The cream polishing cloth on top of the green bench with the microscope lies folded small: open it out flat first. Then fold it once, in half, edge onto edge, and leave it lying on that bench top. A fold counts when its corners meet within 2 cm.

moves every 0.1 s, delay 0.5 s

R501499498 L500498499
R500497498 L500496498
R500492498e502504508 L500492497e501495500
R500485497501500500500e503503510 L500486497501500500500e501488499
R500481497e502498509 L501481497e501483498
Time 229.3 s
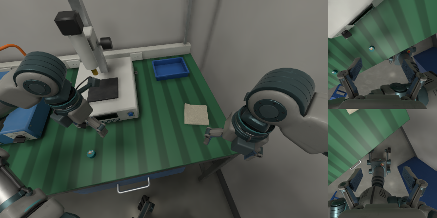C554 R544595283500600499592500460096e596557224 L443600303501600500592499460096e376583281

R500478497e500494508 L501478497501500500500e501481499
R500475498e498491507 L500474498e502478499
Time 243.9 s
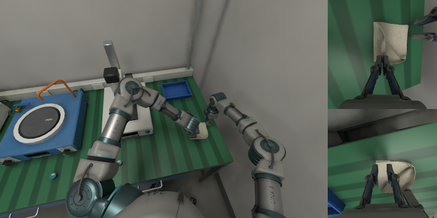C554 R571697365500600499503499400022e591624289 L546695346525593527596474499003e467600339

L502499499
hold
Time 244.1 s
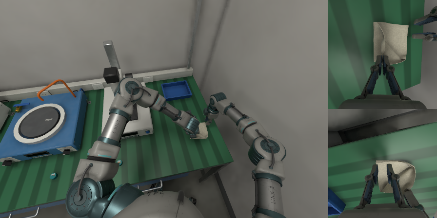C554 R571697365500600500503500400022e591624289 L546695346525593527597474499003e466600339

R500498498
hold
R498499498
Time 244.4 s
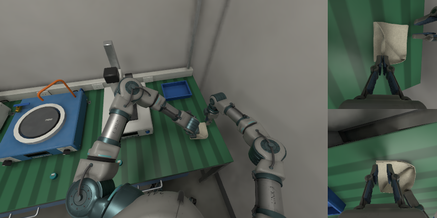C554 R571697365500600500503500400022e591624289 L546695346525593527596474499003e466600339

R492505499
R485511500
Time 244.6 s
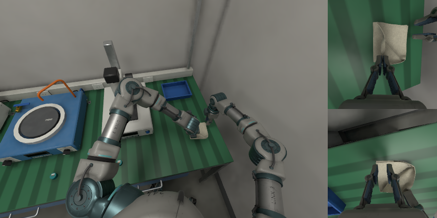C554 R571697365500600500503500400022e591624289 L547695346525593527596474499003e467600339

R486514500
R492514499
R496512498
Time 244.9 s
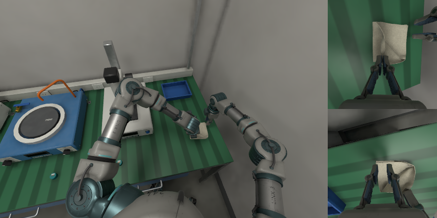C554 R571697365500600500503500400022e591623289 L547695346525593527597474499003e467600339

R499508498
R500504498
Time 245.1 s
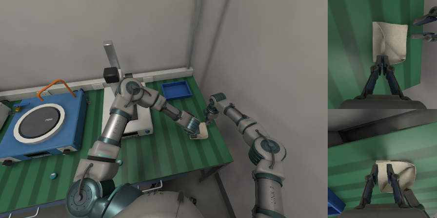C554 R570698365500600500503500400022e590624289 L547695346525593527597474499003e467600339

hold
hold
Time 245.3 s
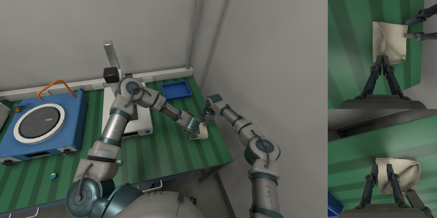C554 R567701365500600500502500400022e588626290 L547695346525593527597474499003e467600339

R500500499
R500502499
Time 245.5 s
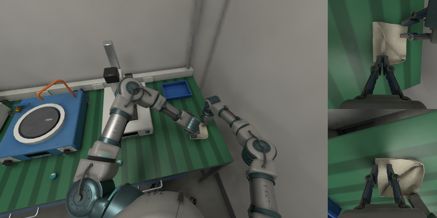C554 R566705365500600500503500400022e587628290 L547695346525593527597474499003e467600339

hold
R500501498
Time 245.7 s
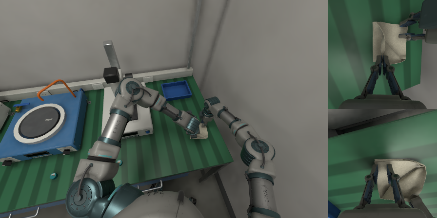C554 R566706365500600500503500400022e586629290 L547695346525593527597474499003e467600339

L500499500
hold
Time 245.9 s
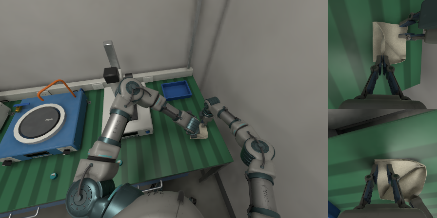C554 R566706365500600500503500400022e586629290 L547695346525593527596474499003e467600339

R500501498500500500490
R500500498500500500490
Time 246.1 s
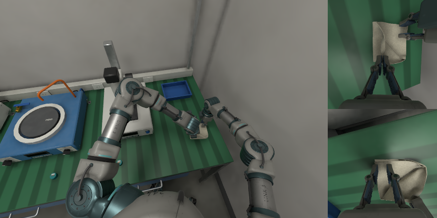C554 R566706365500600500503500400022e586630290 L547695346525593527596474499003e467600339

R500499498500500500490
R500499498500500500494
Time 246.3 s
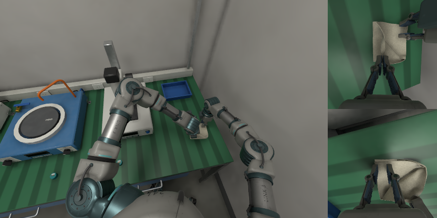C554 R566706365500600500503500400022e586630290 L547695346525593527596474499003e467600340

R500499498500500500494
hold
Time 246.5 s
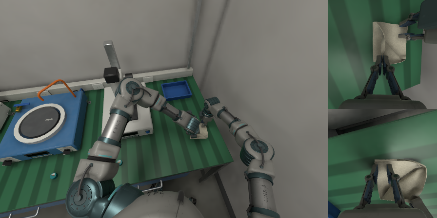C554 R566706365500600500503500400022e586630290 L547695346525593527596474499003e467600340

hold
R501486499499500503500 L498495499504502498500
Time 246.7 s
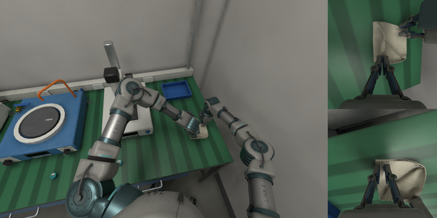C554 R566706365500600500503500400012e586630290 L547695346525593527596474499003e467600339

R502473500497499505500 L496491499508505497500
R502465501498499506500 L494486500508508500500e491497501
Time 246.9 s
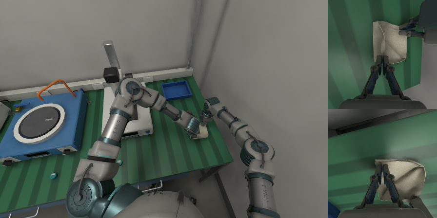C554 R566706365500600500503500400003e586630290 L547695346525593527597474499003e467600339

R501463502501498506500 L492481502507511503500e488496501
R501458507505497505500e507479498 L485472509509519509500
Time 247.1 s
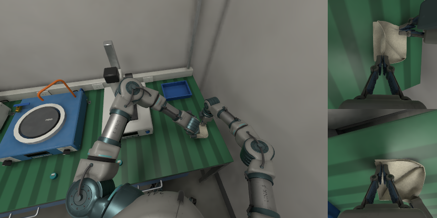C554 R566706365500600500503500400003e586630290 L547695346525593527596474499003e467600339

R499456512509497505500 L478464516511526515500e481474495
R498454515512496503500 L473459521511529520500e476476495
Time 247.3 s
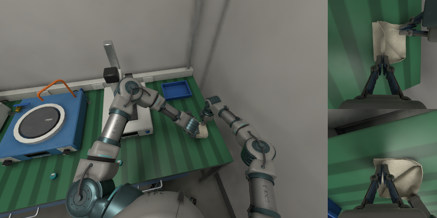C554 R566703365497600499503499400003e586629290 L546694346528591530596472496003e466600339

R497456516513496502500 L471458523510530522500e478473492
R496458516512497501500 L471459525509528521500e481475491
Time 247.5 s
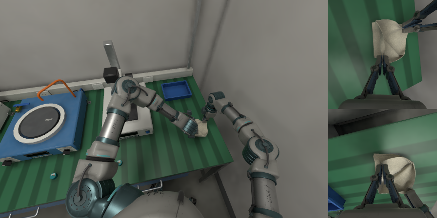C554 R567695366493600498504498400003e587626290 L545691346529590534596473488003e464598339

R494462515511497499500 L472462526507525520500e480488495
R492463516511497498500 L472464529505523521500e483493496
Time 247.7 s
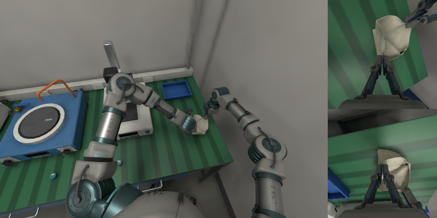C554 R567686368489599503507503400003e590621289 L541684349527589536594483470003e460594339

R490463517511497497500 L472464533504522522500
R490465517510498497500 L473464533502521521500
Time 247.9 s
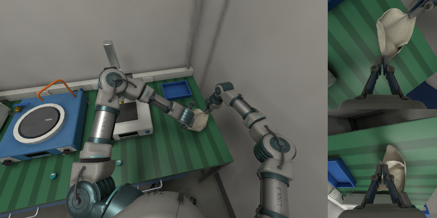C554 R566676372487598512509513401003e592616288 L535675354522590538586500450003e455589338

R490468515509498497500 L475467530501519520500
R491472513509499497500 L479471526500516517500
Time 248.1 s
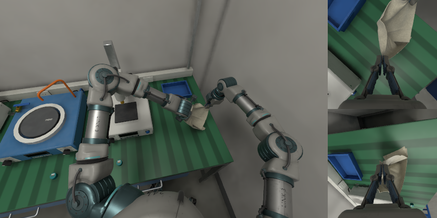C554 R565668376486597520511521403003e594612288 L529667360516590540573516434003e450582336

R493477510507499498500 L483476521500513514500
R497487504504499499500 L490485512500507509500
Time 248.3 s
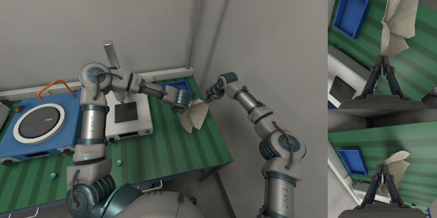C554 R564660380487595527514529405003e593608288 L522659366508591541557529423003e445580334

hold
L501499499501500501500
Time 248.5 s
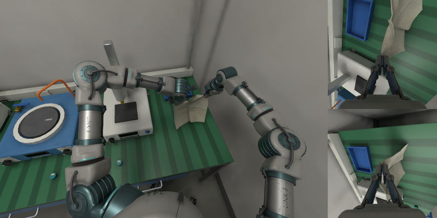C554 R561652384489593534516535408003e591605288 L517651374501591541539537416003e442578333

hold
R501498498
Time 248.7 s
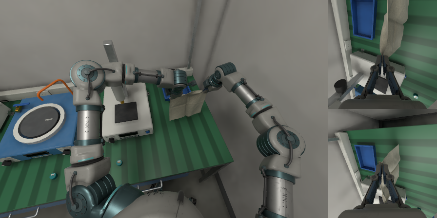C554 R559647387491591539518540410003e589602289 L512646379494591541525541412003e442576332

hold
hold
